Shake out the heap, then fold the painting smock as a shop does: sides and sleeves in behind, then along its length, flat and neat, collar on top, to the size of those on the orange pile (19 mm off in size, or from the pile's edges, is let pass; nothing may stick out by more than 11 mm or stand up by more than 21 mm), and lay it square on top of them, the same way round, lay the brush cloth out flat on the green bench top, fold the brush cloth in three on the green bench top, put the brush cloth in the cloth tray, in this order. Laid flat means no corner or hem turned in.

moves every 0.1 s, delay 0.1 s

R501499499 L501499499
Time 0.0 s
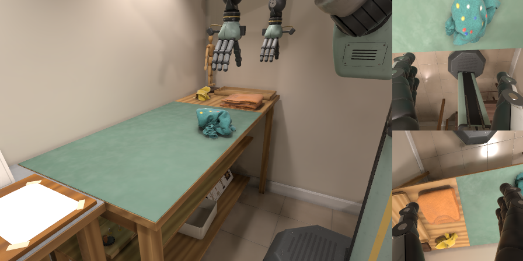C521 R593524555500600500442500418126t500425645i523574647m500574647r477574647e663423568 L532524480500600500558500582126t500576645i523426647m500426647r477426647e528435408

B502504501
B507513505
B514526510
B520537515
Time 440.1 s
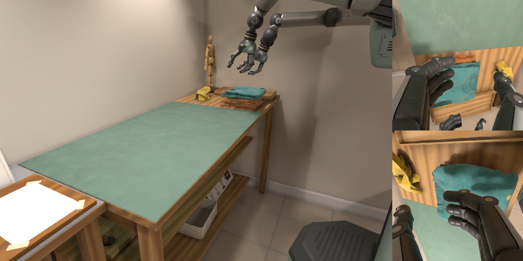C521 R583553617465593515585538462059t500413639i523489634m500490635r477490634e680477596 L559539569479597512419476554065t500570645i523487646m500487647r477487646e577455487

Ri500497495m500497495r500497495
Ri500498495m500497495r500498495
Ri500498495m500498495r500498495
Ri500498495m500498495r500498495
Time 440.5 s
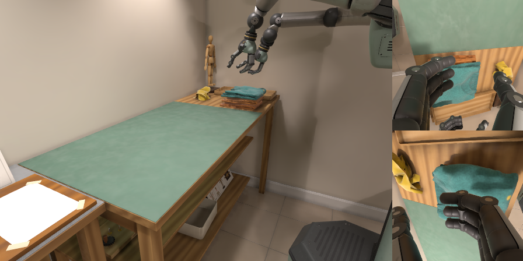C521 R583553617465593515585538462062t500406634i523485627m500486628r477486628e680477596 L559539569479597512419476554065t500570645i523487646m500487647r477487646e577455487

Ri500498495m500498495r500498495
R501498498i500499496m500498495r500498495
Ri500499497m500499496
hold
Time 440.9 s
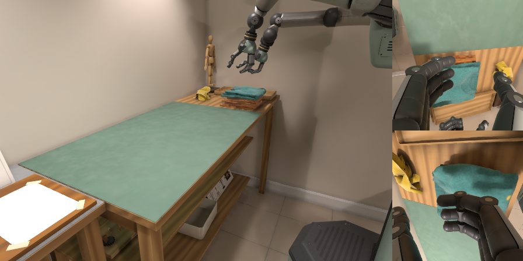C521 R583553617465593515585538462060t500406634i523483621m500484622r477484621e680477596 L559539569479597512419476554065t500570645i523487646m500487647r477487646e577455487

Rr500500499
hold
hold
R498507503 L494497490501500498500
R495514508500501500500 L487496482503500497500
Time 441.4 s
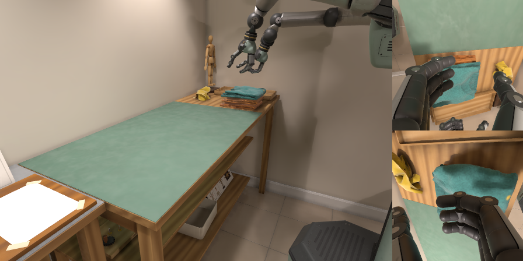C521 R583553618465592515584538462060t500406634i523483620m500483620r477483619e680477596 L559539569479597512419476554065t500570645i523487646m500487647r477487646e577455487

R493517509500502499500 L483496479504500497500
R494516508500502500500 L483496479504500497500
R495517510500502500500 L483496480503500497500
R495516511501502500500 L484496482503501497500
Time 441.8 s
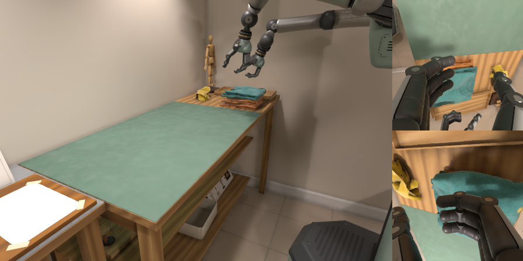C521 R580561622466593516584537460060t500406634i523483620m500483620r477483619e676481594 L551537560484597517418477552065t500570645i523487646m500487647r477487646e567454476

R495517510 L485496482504501496500
R496517508500501500500 L486497483503500496500
R497513503500501501500 L491498489502500498500
R498509499 L498499495
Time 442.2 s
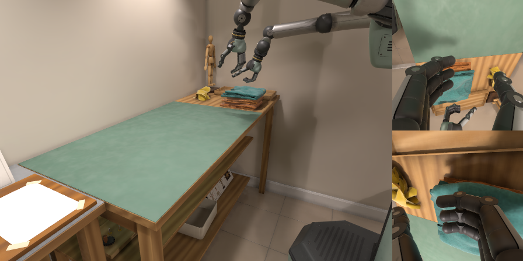C521 R578569627467593516583537458060t500406634i523483620m500483620r477483619e671485591 L544536554489597522417479552065t500570645i523487646m500487647r477487646e560454466

R501507499
R501507498
R501507497
R501507497
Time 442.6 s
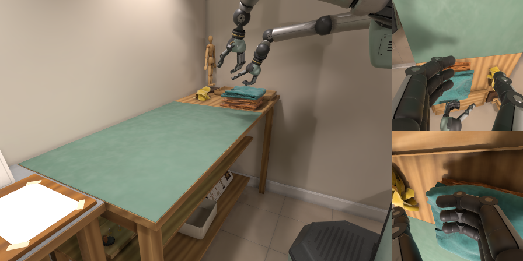C521 R578573627466593517583538458060t500406634i523483620m500483620r477483619e670487591 L545536553489597522417479552065t500570645i523487646m500487647r477487646e559454464

R500505496
R499503495
R499502495
R499502495
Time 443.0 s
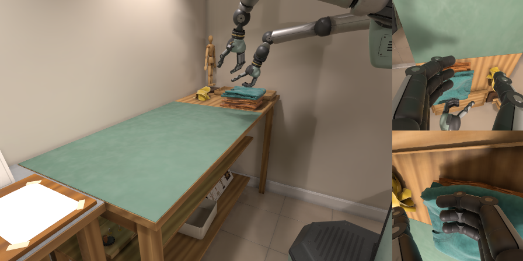C521 R577575626466593517583538458060t500406634i523483620m500483620r477483619e670489590 L544536553489597522417479552065t500570645i523487646m500487647r477487646e559454464

R498502494
R498502494
R499502494
R499502495
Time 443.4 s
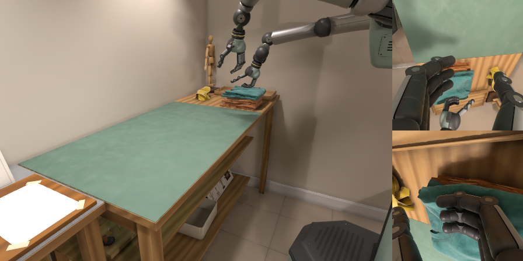C521 R576576624466593517583538458060t500406634i523483620m500483620r477483619e669489590 L544536553489597522417479552065t500570645i523487646m500487647r477487646e559454464

R500501496
R501499498
R501492499
R500485499
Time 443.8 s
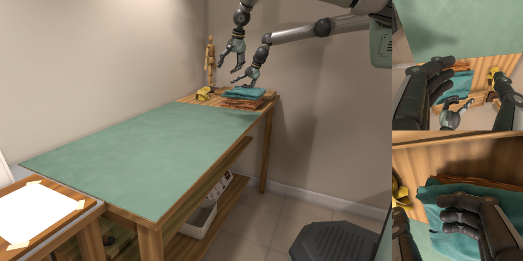C521 R576577623466593517583538458060t500406634i523483620m500483619r477483619e669490589 L544536553489597522417479552065t500570645i523487646m500487647r477487646e559454464

R500483498
R500482498
R501483498
R501484498
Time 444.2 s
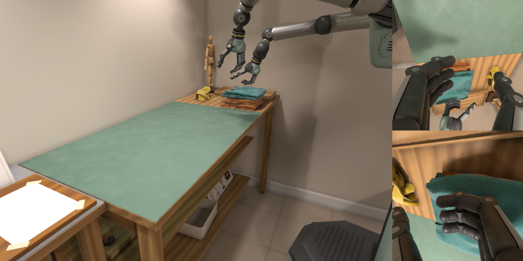C521 R575570623466593517583538458060t500406634i523483620m500483620r477483619e669487590 L544536553489597522417479552065t500570645i523487646m500487647r477487646e559454464

R501490499
hold
hold
hold
hold
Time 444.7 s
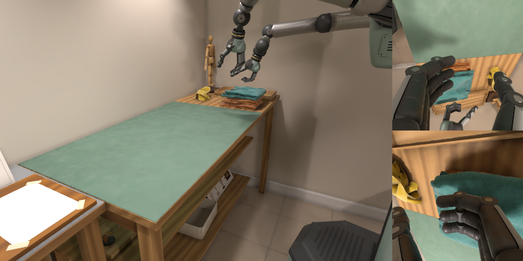C521 R575566623466593517583538458060t500406634i523483620m500483620r477483619e670484591 L544536553489597522417479552065t500570645i523487646m500487647r477487646e559454464

L501498499
R502499499
hold
L501499499
hold
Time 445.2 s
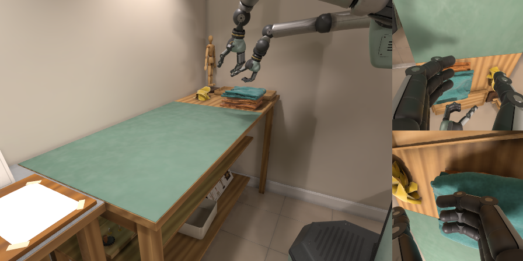C521 R575566623466593517583538458060t500406634i523483620m500483620r477483619e670484591 L544536553489597522417479552065t500570645i523487646m500487647r477487646e560454464

hold
R494499486500498500500
R487499474500496500500
R484499470500496500500
R484499471500496500500
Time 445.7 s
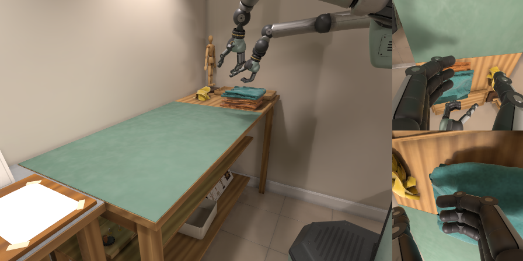C521 R572567618466593516584538461060t500406634i523483620m500483620r477483619e668485590 L545536554489597522417479552065t500570645i523487646m500487647r477487646e560454464

R485499471500496500500
R486500471500495500500
R486500471500495500500
R487499473500496500500
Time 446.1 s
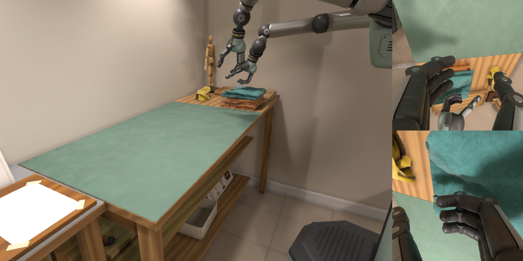C521 R565567605465593513586538466060t500406634i523483620m500483620r477483619e663485586 L544536553489597522417479552065t500570645i523487646m500487647r477487646e560454464

R492502482
R498507493500499500500
R501510498
R501509499
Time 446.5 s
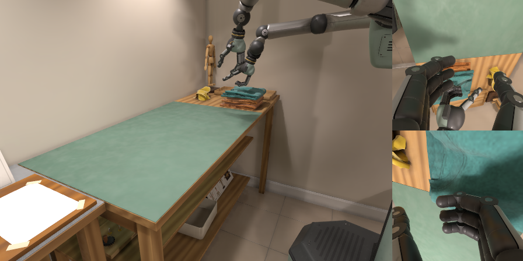C521 R561569598465593512588537470060t500406634i523483620m500483620r477483619e659486584 L544536553489597522417479552065t500570645i523487646m500487647r477487646e560454464

R501509499
R502509498
R502508498
R500506498
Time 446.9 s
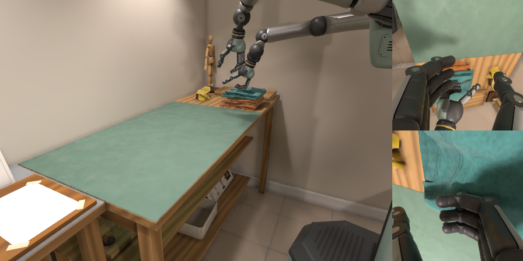C521 R561573597465593512588537470060t500406634i523483620m500483620r477483619e659489583 L544536553489597522417479552065t500570645i523487646m500487647r477487646e560454464

R500505497
R500505497
R500505496
R500504496
